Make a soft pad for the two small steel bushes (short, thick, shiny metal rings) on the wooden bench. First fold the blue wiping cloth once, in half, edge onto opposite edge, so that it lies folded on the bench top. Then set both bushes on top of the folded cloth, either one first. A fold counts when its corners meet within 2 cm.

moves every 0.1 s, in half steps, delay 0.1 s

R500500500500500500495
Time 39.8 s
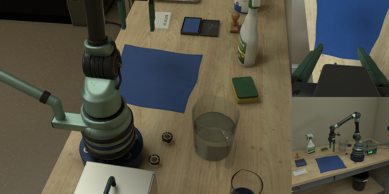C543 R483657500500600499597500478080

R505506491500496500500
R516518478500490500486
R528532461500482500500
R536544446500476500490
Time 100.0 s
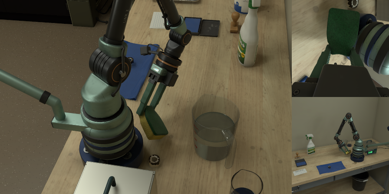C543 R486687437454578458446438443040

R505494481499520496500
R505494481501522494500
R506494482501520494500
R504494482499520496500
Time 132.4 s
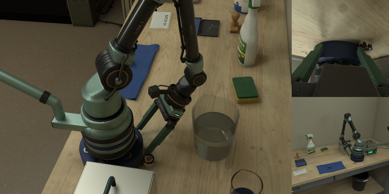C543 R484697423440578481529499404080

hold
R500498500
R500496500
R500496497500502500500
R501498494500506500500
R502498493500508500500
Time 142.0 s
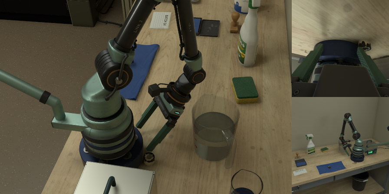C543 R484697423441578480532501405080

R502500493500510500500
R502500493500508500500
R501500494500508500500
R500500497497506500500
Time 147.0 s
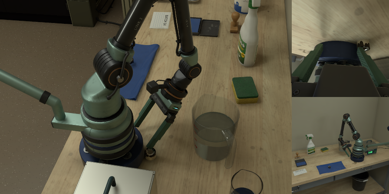C543 R483698426443578473543499409080

hold
hold
hold
R500502500503498500500
R501502502501496502500
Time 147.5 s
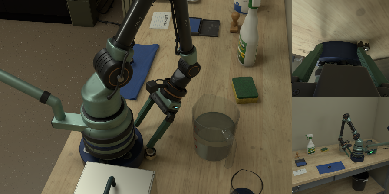C543 R483698426444578472543499410080

R501502504501494502500
R499502506502492499500
R499502506502492499500
R499502506503490500500
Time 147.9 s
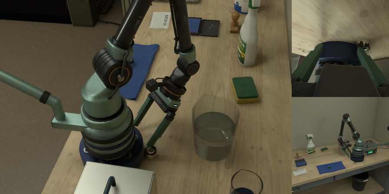C543 R483698427445578470547499412080

R498502507503488500500
R496502508503488500500
R496502508501488502500
R496502508501488502500
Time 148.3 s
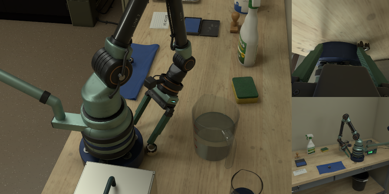C543 R483698429448578466554499416080

R496502508502488499500
R496502508502488499500
R495502507501488502500
R495502507501486502500
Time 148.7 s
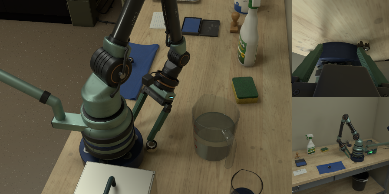C543 R482698431451578461562499421080

R495502509503486500500
R496502508503488500500
R496502508501488502500
R495502509501488502500
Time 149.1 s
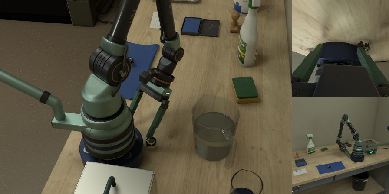C543 R480698433455578456569499428080

R493502508503488500500
R495502507503488500500
R495502507501490502500
R497502505501490502500
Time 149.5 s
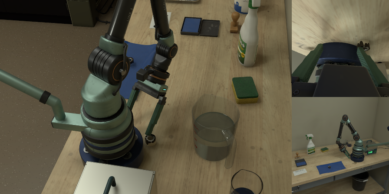C543 R479698435460578452576500436080

R497502505503492500500
hold
R500504500501498502500
hold
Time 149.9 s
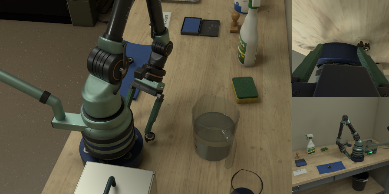C543 R478698436462578450579499439080

hold
R500496500500500500500
R504492499503502500500
R509492495506508501500
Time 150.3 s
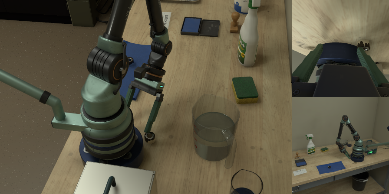C543 R478697436463578449580499440080

R514496492504516499500
R518498491503520498500
R521496491503522498496
R521496491505522496500
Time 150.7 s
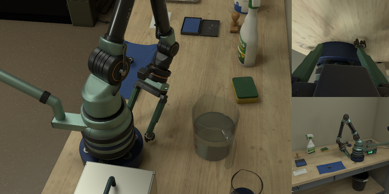C543 R481696434458579456573500432080

R520498490505522496492
R520500490502522496500
R519500488502522496496
R519500488502522496500
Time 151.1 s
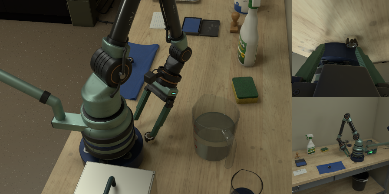C543 R485696432453582466560501420072

R516502488502520496494
R515504486502520496500
R512502486502520496496
R511502489499516496500
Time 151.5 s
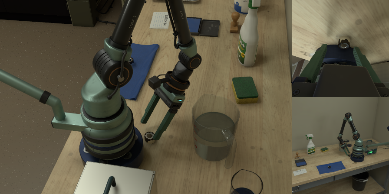C543 R489696428451584477545501410058

R508502491500512497500
R505502496499508498500
hold
R500500500500500500500
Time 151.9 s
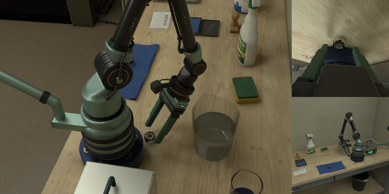C543 R491696427450585481537501407058

R500500500
hold
hold
hold
R494510499500498500500
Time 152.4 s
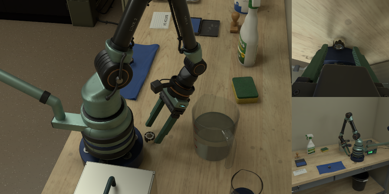C543 R491697427450585481537500407058

R489520499
R487524500500498500500
R490520500500498500500
R494512499
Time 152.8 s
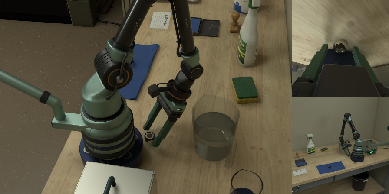C543 R489701427451585479539500408058

R497504500500500500500
R500500500
R500500500500500500460
hold
hold
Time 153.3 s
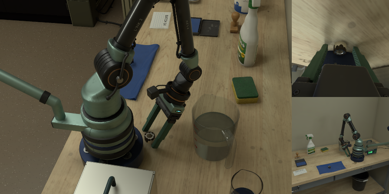C543 R488702426451585479539500408058

hold
hold
hold
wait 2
R506482508500496500500
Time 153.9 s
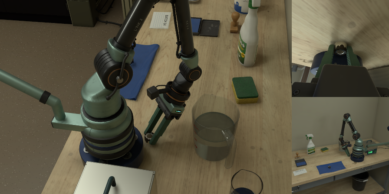C543 R488702426451585479539500408028

R512464519498490501500
R512454534497480500500
R504454548496474498500
R493468556493470495500
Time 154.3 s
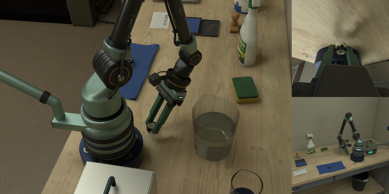C543 R490694432454584472549498413028

R486486560492470493500
R479494564492468493500
R477496568493466495500
R477498571498466497500
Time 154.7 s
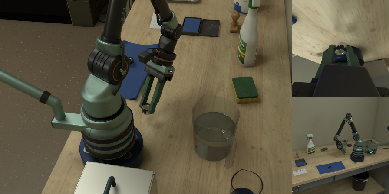C543 R486690446468584457568490428028

R478498576499466498500
R476498580500464500500
R474498584502464503500
R474498587504464505500
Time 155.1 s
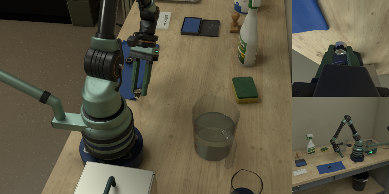C543 R480689466483584449587488452028

R474498587502466506500
R472498588502466509500
R472500588503464510500
R471506583501466512500
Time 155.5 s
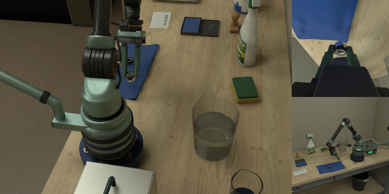C543 R473689485492584446597494477028

R472516578500470510500
R477536558502478509500
R484550538502486506500
R489550519502492503500
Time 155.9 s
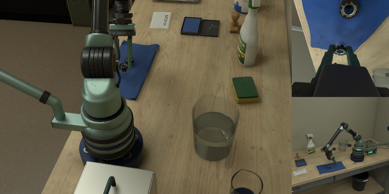C543 R468694497497584445600499493028

R493540508
R498522501
R501506502500500500500
hold
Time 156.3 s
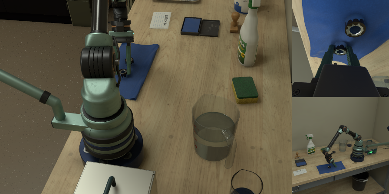C543 R467701499498584446600500496028

hold
hold
R500502500500500500520
hold
hold
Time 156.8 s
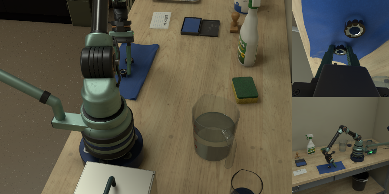C543 R467701499498584446600500496042

hold
R500496500
R501484507
R500468516
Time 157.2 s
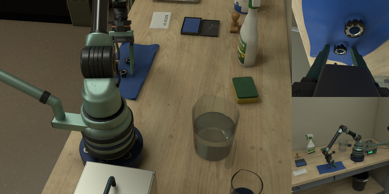C543 R467700499498584446600500496048

R501450524503500500500
R503434526504500499505
R507422515513502500500
R508416501522504498510
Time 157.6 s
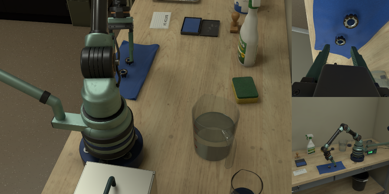C543 R467688504498586449600500496048

R509422493524504499500
R509432488524504499500
R507448489519502498500
R504464492512502499500
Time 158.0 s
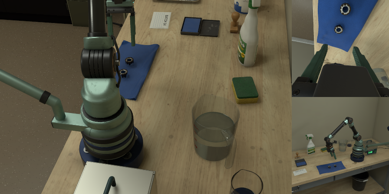C543 R469672503498594466600500493058

R502482496
R502496499500500500503
hold
hold
